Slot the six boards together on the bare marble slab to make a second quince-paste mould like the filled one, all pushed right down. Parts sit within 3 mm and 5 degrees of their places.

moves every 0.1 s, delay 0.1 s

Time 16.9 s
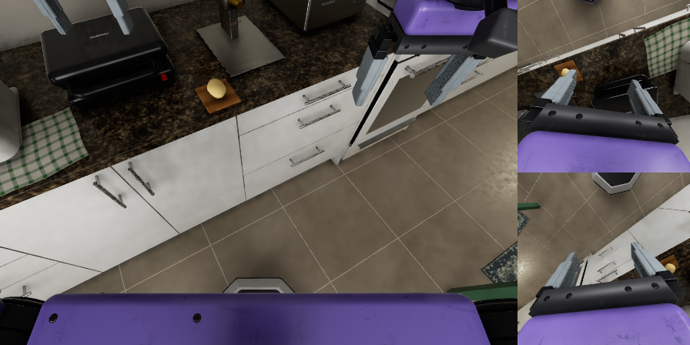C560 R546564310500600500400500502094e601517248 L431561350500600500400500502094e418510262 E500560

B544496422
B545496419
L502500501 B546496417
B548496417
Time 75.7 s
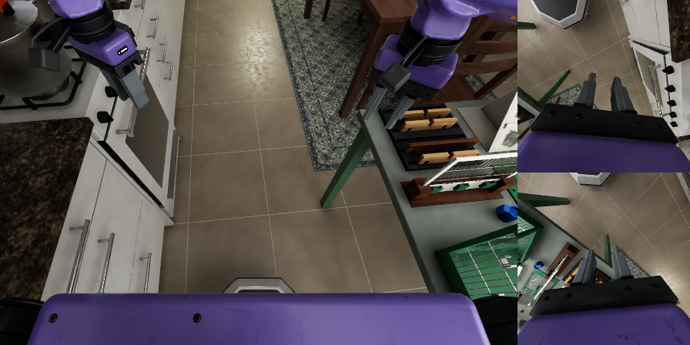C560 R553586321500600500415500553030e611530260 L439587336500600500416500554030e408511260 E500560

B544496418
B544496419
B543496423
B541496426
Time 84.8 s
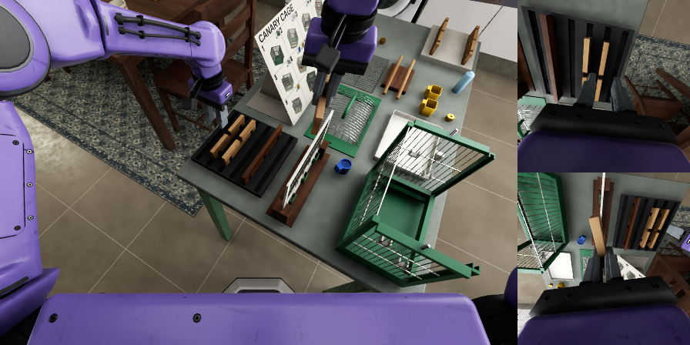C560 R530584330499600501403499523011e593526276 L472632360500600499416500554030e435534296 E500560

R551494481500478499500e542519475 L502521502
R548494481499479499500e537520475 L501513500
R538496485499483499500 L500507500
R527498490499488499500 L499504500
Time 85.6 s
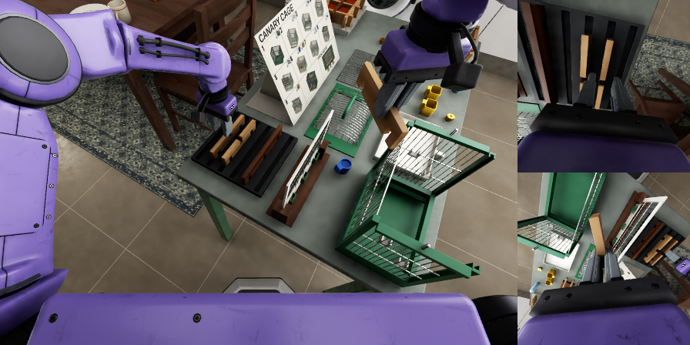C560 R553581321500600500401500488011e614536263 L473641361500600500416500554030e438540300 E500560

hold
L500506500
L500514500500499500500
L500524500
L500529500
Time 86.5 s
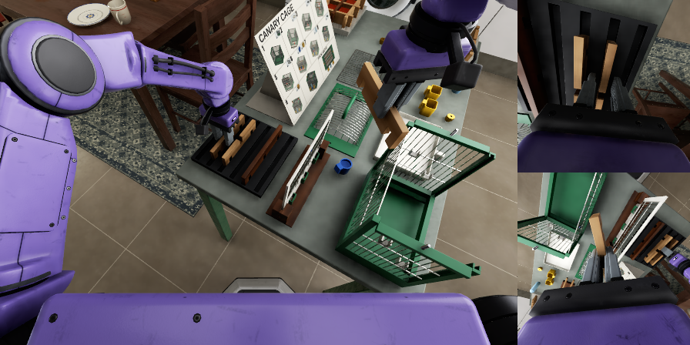C560 R553581321500600500401500488011e614536263 L473652361500600500415500553030e440546302 E500560

hold
L500499500500500500470
hold
hold
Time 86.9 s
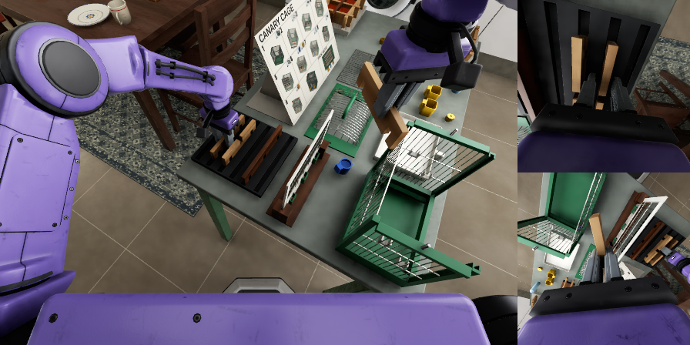C560 R553581321500600500401500488011e614536263 L473654361500600500415500553026e440547303 E500560

hold
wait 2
L500493500
L500485500
L500473500
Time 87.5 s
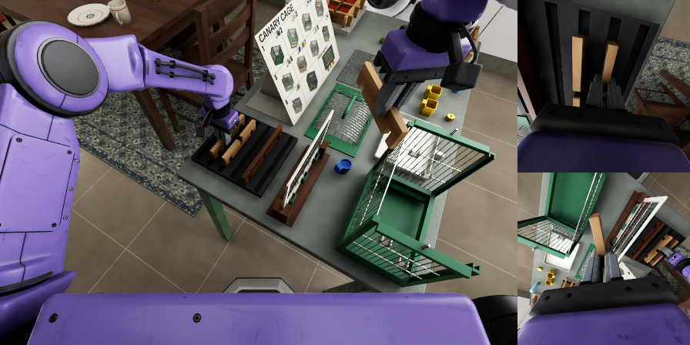C560 R553581321500600500401500488011e614536263 L473652361500600500415500553011e440547303 E500560

L499465499
L499453499
L498446498e490473486
L495443496e487471483
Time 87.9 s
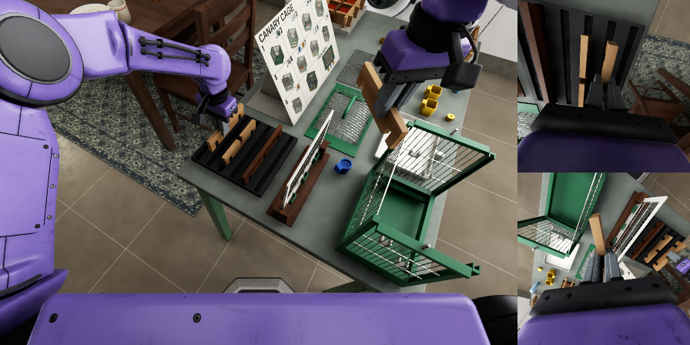C560 R553581321500600500401500488011e614536263 L473639361500600501415500553011e438539299 E500560

L490446491499498500500e485471480
L484451487499492500500e485470477
L479456483499485500500
L472458479499481500500
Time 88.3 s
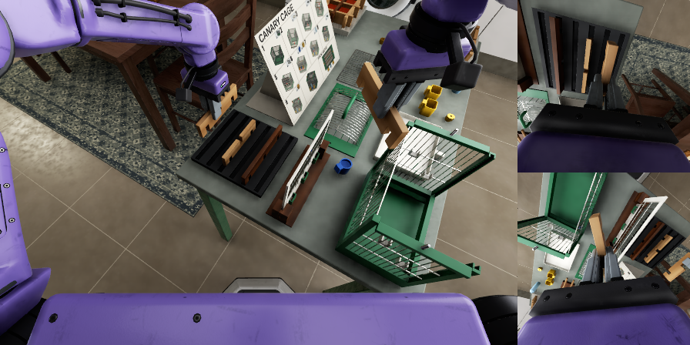C560 R553581321500600500401500488011e613536263 L469619357500600501412500548011e433528292 E500560

L468458475499480500500
L465457473499479500500
L465456472499479500500
L465456472499479501500
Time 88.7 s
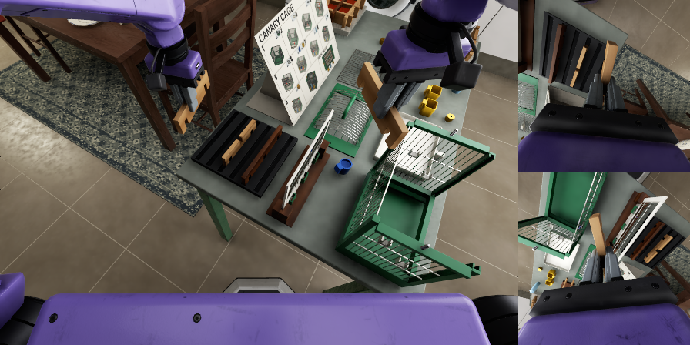C560 R553581321500600500401500488011e614536263 L457604349500600501403500524011e427517280 E500560

L465456473499480501500
L466458474499481500500
L469462476499482500500
L475471481499486500500e491492472
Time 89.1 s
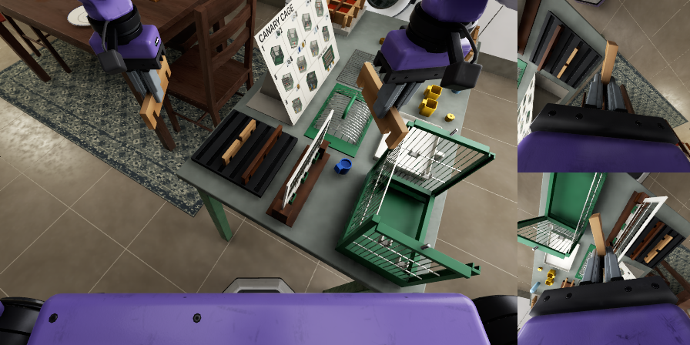C560 R553581321500600500401500488011e613536263 L445588339500600501400500500011e421508264 E500560

L483480487499490501500e493495482
L491490493e496498491
L496496498
L499499500
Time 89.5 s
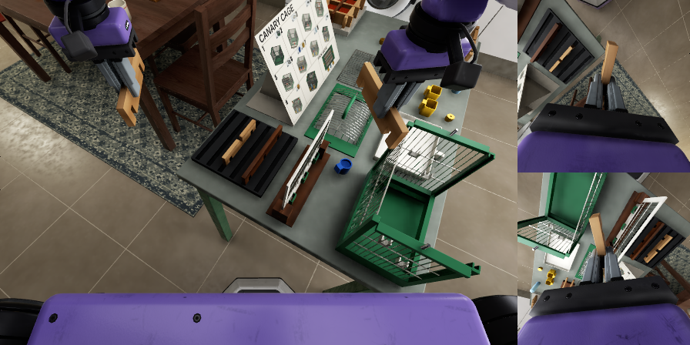C560 R553581321500600500401500488011e614536263 L439582335500600500401500488011e419506257 E500560

hold
hold
hold
B500500497
B499500492
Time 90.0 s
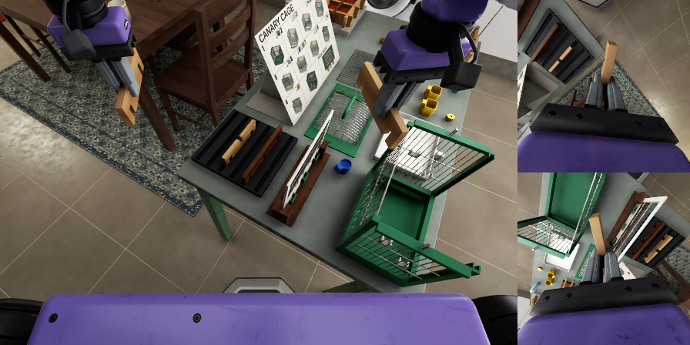C560 R553581321500600500401500488011e614536263 L439581335500600500401500488011e419506256 E500560

B498500485
B497500479
L501499499 B497500473
L501499500 B496500467
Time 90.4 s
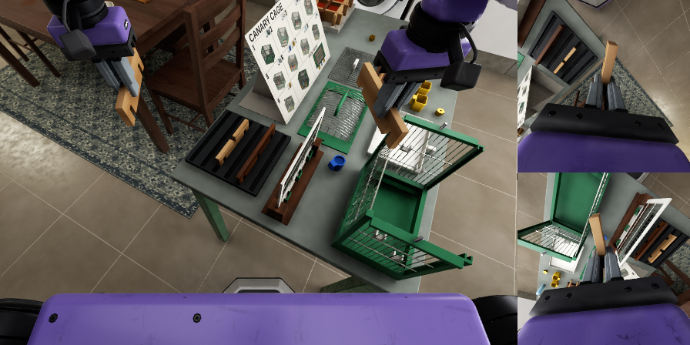C560 R554581321500600500401500488011e613536264 L439581335500600500401500488011e418506256 E500560

B495500461
R501500499 L501500500 B495500456
B494500450
B493500445
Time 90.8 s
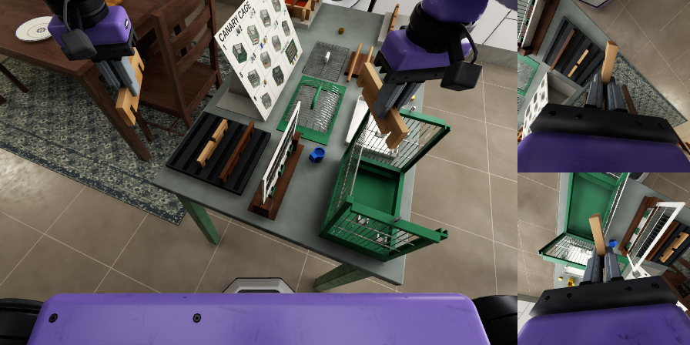C560 R554581320500600500401500488011e613536265 L439581335500600500401500488011e418506255 E500560

L501499500 B493500440
B493500436
B492501432
B491501428
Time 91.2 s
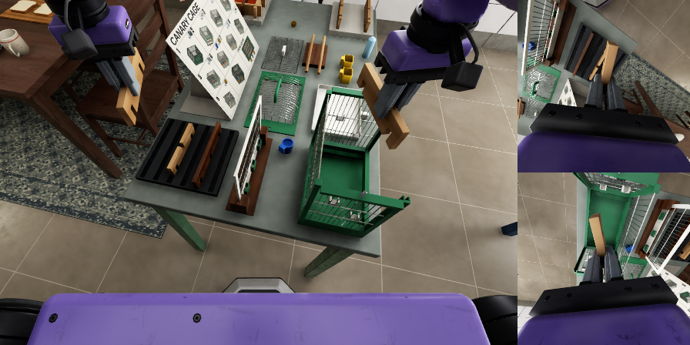C560 R554581320500600500401500488011e613536266 L439581335500600500401500488011e418506255 E500560

R501499499 B490501425
B490501422
B490501418
B490501415
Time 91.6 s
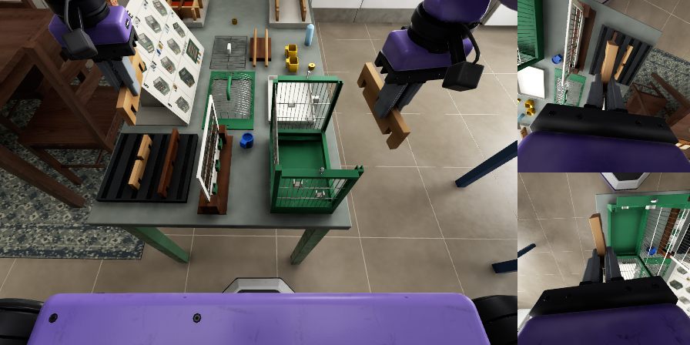C560 R554581320500600500401500488011e612536266 L439581335500600500401500488011e418506255 E500560

B490501413
B489501412
B489501411
B489501410
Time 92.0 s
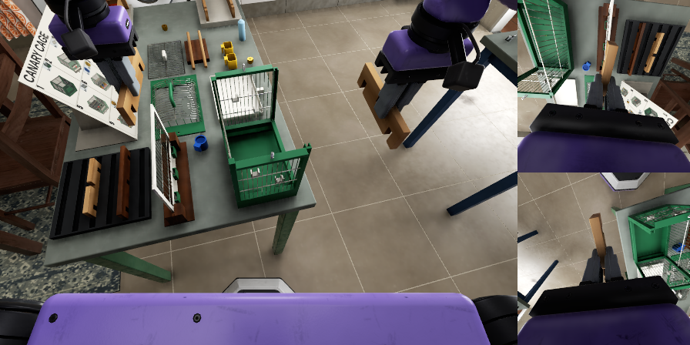C560 R554581320500600500401500488011e612536266 L439581335500600499401500488011e418506254 E500560

B489501409
L500500500 B489501409
B489501410
B489501411
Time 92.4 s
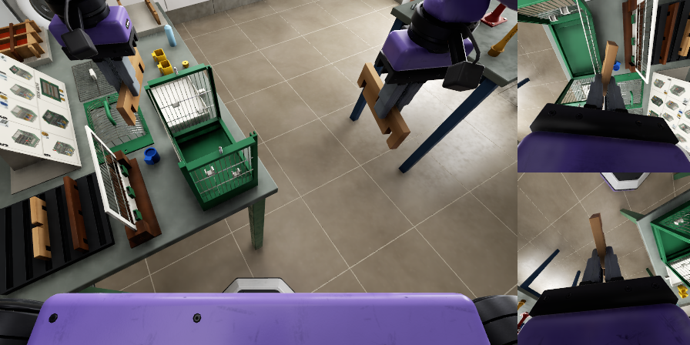C560 R554581320500600500401500488011e612536267 L439581335500600500401500488011e418506255 E500560

B489501412
B490501414
B490501416
B490501419
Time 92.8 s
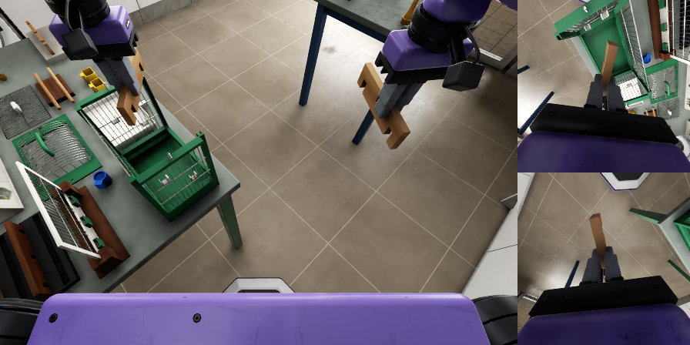C560 R554581320500600500401500488011e612536266 L439581335500600500401500488011e418506255 E500560

B491501422
B491501425
B491501429
B492501433
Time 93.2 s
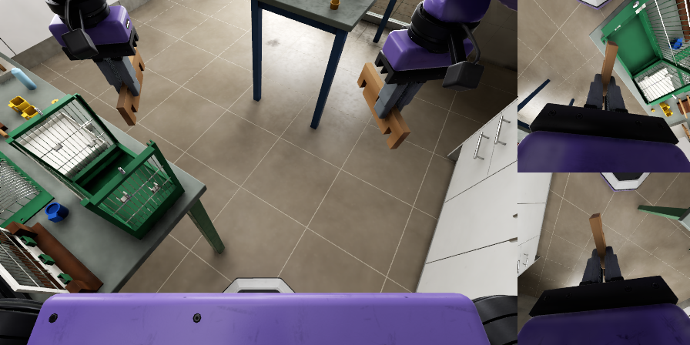C560 R554581320500600500401500488011e613536266 L439581335500600500401500488011e418506255 E500560

B493501438
R499500500 B493501442
L499500500 B493501447
B494501452
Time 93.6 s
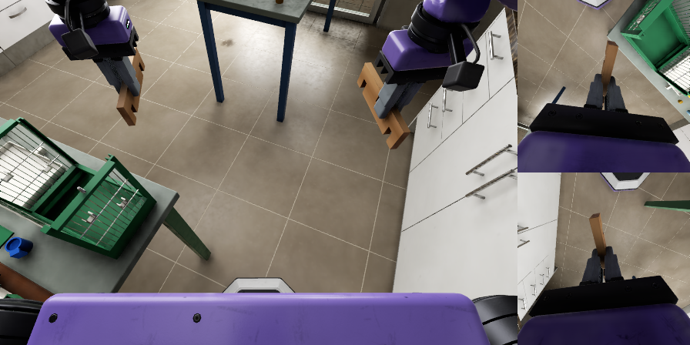C560 R554581320500600500401500488011e613536265 L439581335500600500401500488011e418506255 E500560

R499499500 B495501457
B496501463
L499500500 B497501469
B497501475
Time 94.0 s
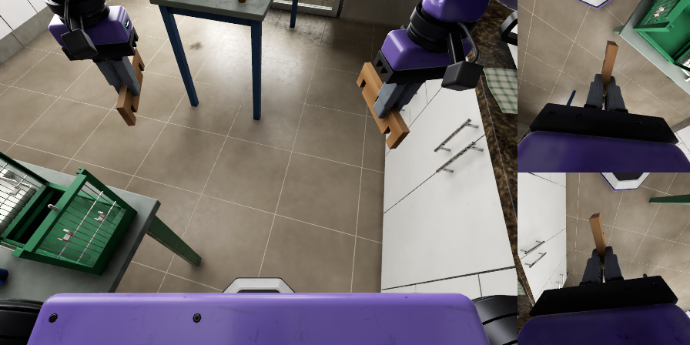C560 R554581321500600500401500488011e613536264 L439581335500600500401500488011e418506256 E500560

R499500500 B498501480
B498501486
R499500500 L499500499 B499501492
hold
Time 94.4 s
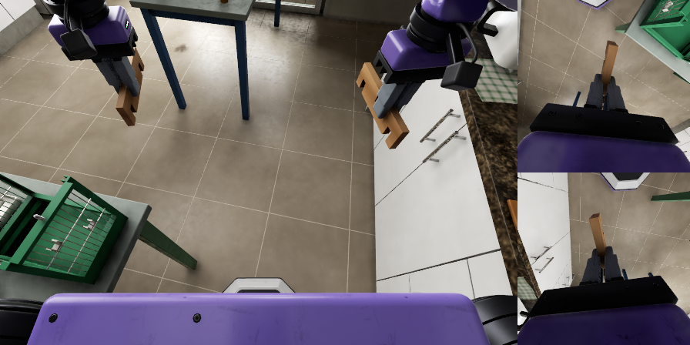C560 R554581321500600500401500488011e613536263 L439581335500600500401500488011e419506256 E500560

hold
hold
hold
hold
B501500500
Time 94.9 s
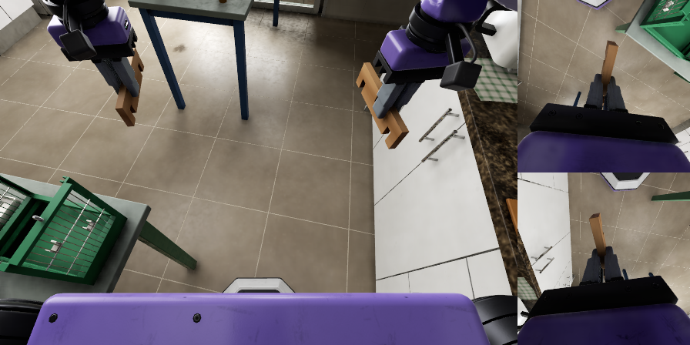C560 R553581321500600500401500488011e614536263 L439581335500600500401500488011e419506256 E500560

B506500500
B515500501
B527500500
B538500497
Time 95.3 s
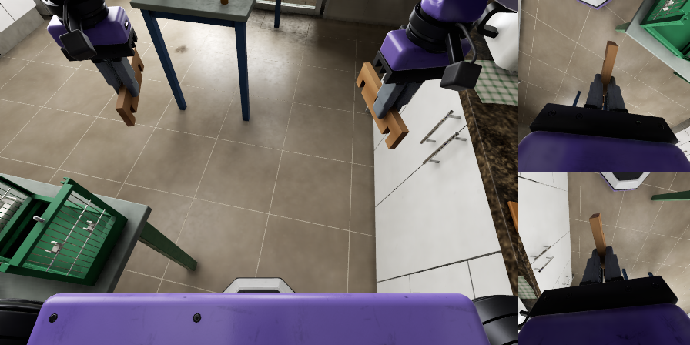C560 R553581321500600500401500488011e613536264 L439581335500600500401500488011e419506258 E500560

B548499496
B556499497
B562499499
B567499501
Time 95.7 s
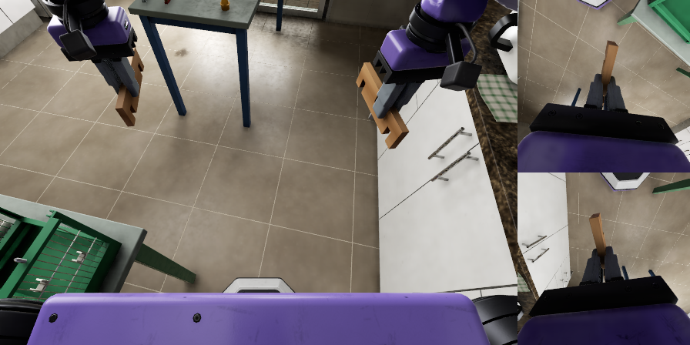C560 R553581321500600500401500488011e614536263 L439581335500600500401500488011e419506257 E500560

B570499502
B571499503
B569499504
B565499504
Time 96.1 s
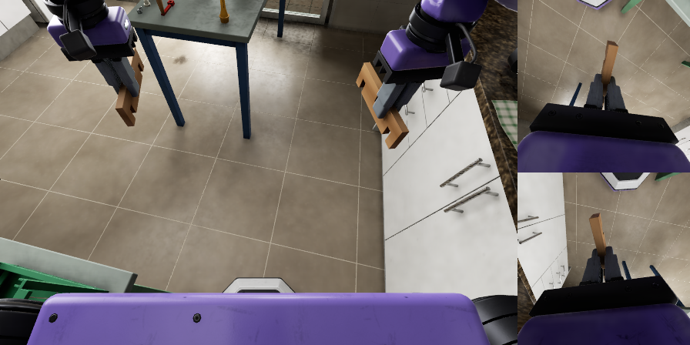C560 R554581321500600500401500488011e614536263 L439581335500600500401500488011e419506256 E500560

B560500504
B553500505
B545500503
B534499501
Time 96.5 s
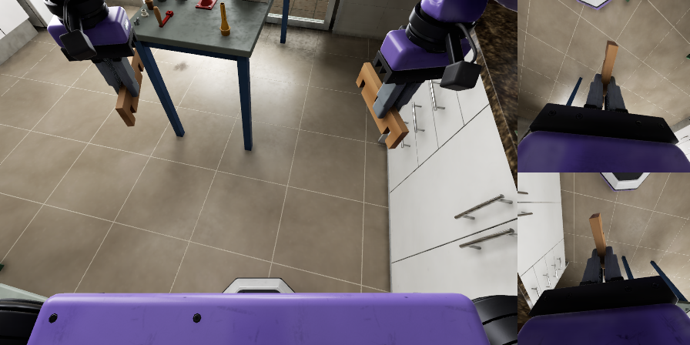C560 R553582320500600500401500488011e613536262 L439582335500600499401500488011e419506256 E500560

B523499501
B512499502
B505499504
B504500505
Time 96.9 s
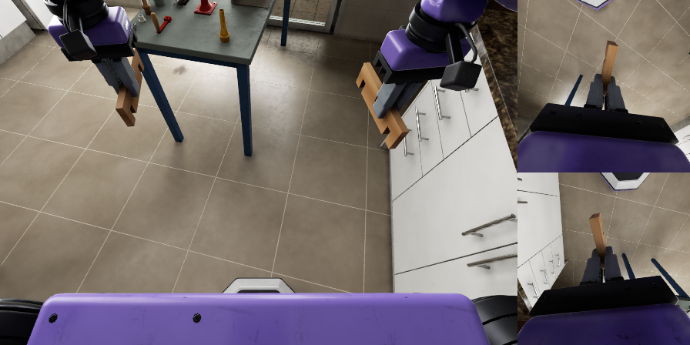C560 R553582320500600500401500488011e613536262 L439582335500600499401500488011e418506255 E500560

B507500508
B512500512
B516500515
B520500519
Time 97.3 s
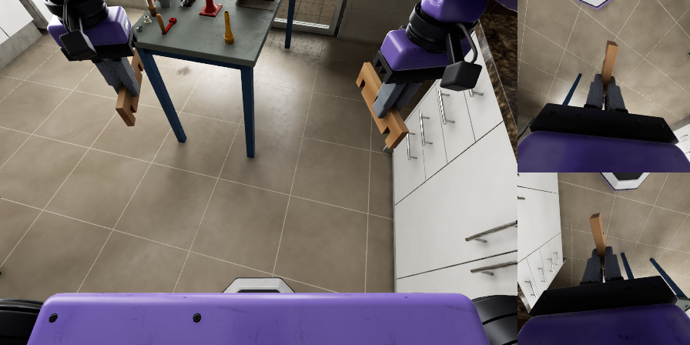C560 R553581321500600500401500488011e614536263 L439581335500600500401500488011e419506257 E500560

B524500523
B528500527
R499500501 L499500500 B532500530
B536501534
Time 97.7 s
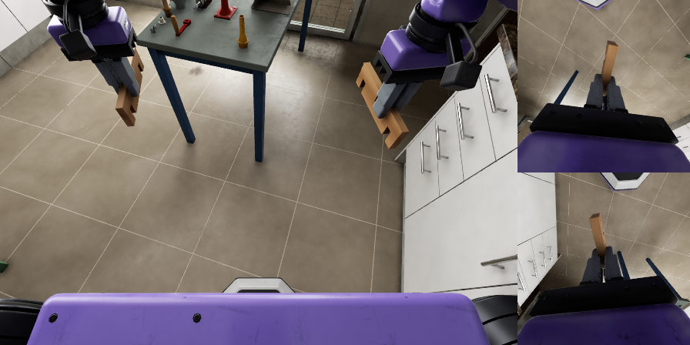C560 R553581321500600500401500488011e613536263 L439581335500600500401500488011e419506257 E500560

B539501538
R499500501 B542501540
B546501542
B550502546
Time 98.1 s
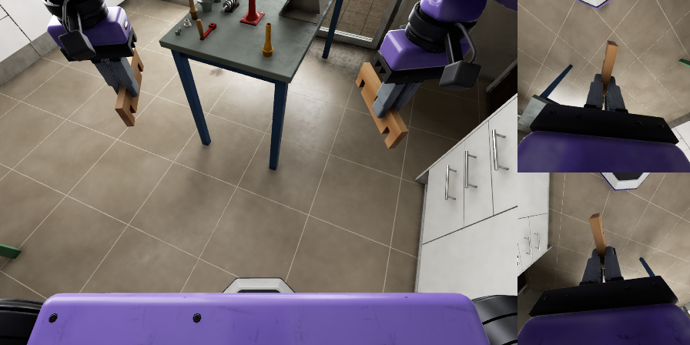C560 R553581321500600500401500488011e613536263 L439581335500600500401500488011e418506256 E500560

L499500501 B553502550
B555503552
B558503554
B561503556
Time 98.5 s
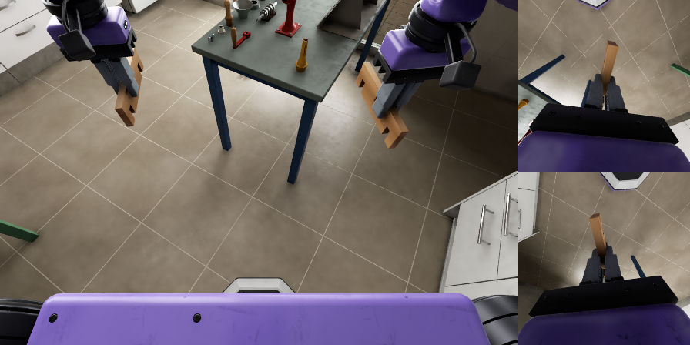C560 R553581321500600500401500488011e613536263 L438581335500600500401500488011e418506256 E500560

B564504557
R499500501 B566504561
B568504562
B570504563
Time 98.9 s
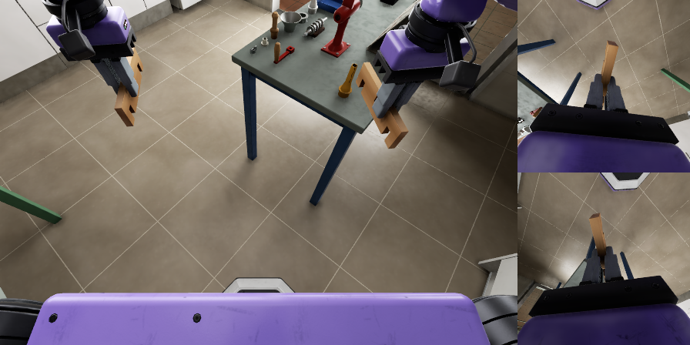C560 R553581321500600500401500488011e613536263 L438581335500600500401500488011e418506256 E500560

B572505565
L499500499 B574505567
B575505567
B577505567
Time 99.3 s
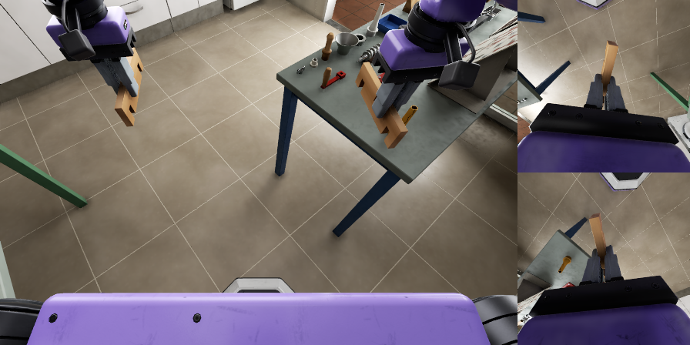C560 R553581321500600500401500488011e613536263 L438581335500600500401500488011e418506256 E500560

B578505569
B579506570
B579506572
L498500500 B580506571
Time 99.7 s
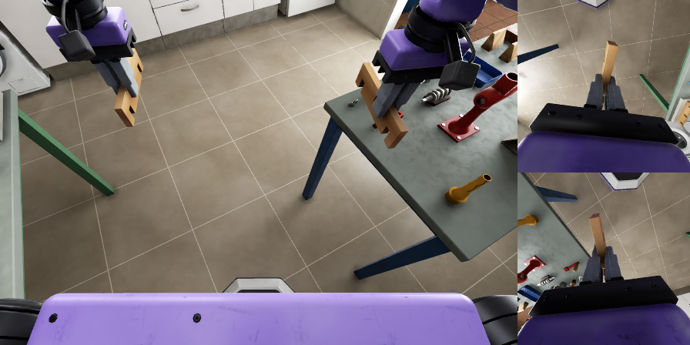C560 R553582321500600500401500488011e613536263 L438581335500600500401499488011e418506256 E500560

B580506570
B580506570
B580506570
B580506570
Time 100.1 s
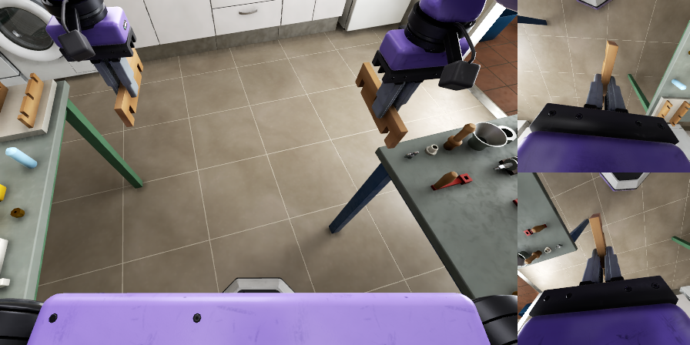C560 R553582321500600500401500488011e613536263 L438581335500600500401500488011e418506256 E500560

B579506570
B578506569
B577506568
B576506567
